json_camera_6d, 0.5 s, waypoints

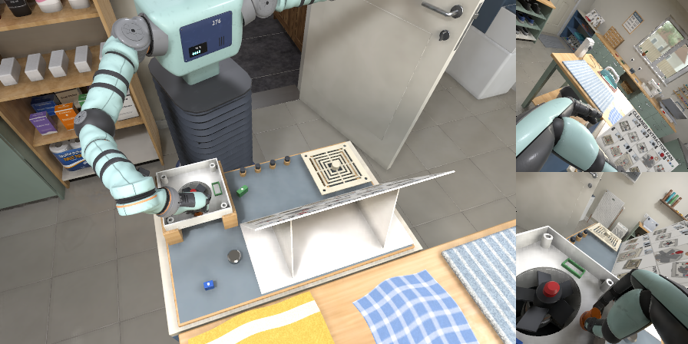R -150 96 766, -3 46 89, 97 -19 13, 5, tips 13 25 104, 14 49 105, 6 37 53. L 379 -511 816, -59 70 -39, -76 -65 -1, 81, tips 13 10 103, 18 -89 104, 3 -89 105. Base. Camera 1630, -1 -60 -80
{"right": {"position": [-0.150, 0.096, 0.766], "rotation": [-0.226, -0.870, 0.439, 0.974, -0.188, 0.129], "gripper": 0.005, "thumb": [0.013, 0.025, 0.104], "index": [0.014, 0.049, 0.105], "middle": [0.006, 0.037, 0.053]}, "left": {"position": [0.379, -0.511, 0.816], "rotation": [0.262, -0.295, -0.919, -0.760, -0.650, -0.008], "gripper": 0.081, "thumb": [0.013, 0.010, 0.103], "index": [0.018, -0.089, 0.104], "middle": [0.003, -0.089, 0.105]}, "base": [0.000, 0.000, 0.000]}

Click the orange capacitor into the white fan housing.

{"right": {"position": [-0.150, 0.103, 0.775], "rotation": [-0.226, -0.870, 0.439, 0.974, -0.188, 0.129], "gripper": 0.000, "thumb": [0.014, 0.036, 0.101], "index": [0.016, 0.038, 0.101], "middle": [0.006, 0.037, 0.053]}, "left": {"position": [0.379, -0.511, 0.816], "rotation": [0.261, -0.300, -0.918, -0.762, -0.648, -0.004], "gripper": 0.081, "thumb": [0.013, 0.010, 0.103], "index": [0.018, -0.089, 0.104], "middle": [0.003, -0.089, 0.105]}, "base": [0.000, 0.000, 0.000]}
